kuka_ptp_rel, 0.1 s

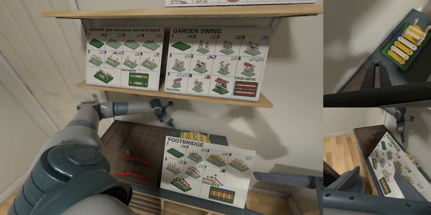R joints 53 44 -40 142 -87 78 -3, 393 -60 344, -1 71 -71, 100 1 0, 113. L joints 42 67 -55 107 -123 58 27, 634 427 120, 48 -11 -87, -21 -98 0, 12. Torso joints 820. Base. Head 42 36. Camera 120 60 741, 60 54 -59, 67 -74 0

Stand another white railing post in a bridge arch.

R: PTP_REL {A1 0.02, A2 -0.02, A3 -0.01, A4 0.05, A5 -0.02, A6 0.01, A7 0.06}
L: PTP_REL {A1 0.55, A2 -1.56, A3 -0.11, A4 -0.30, A5 -0.95, A6 0.75, A7 0.06}
L: GRIP(9.8)
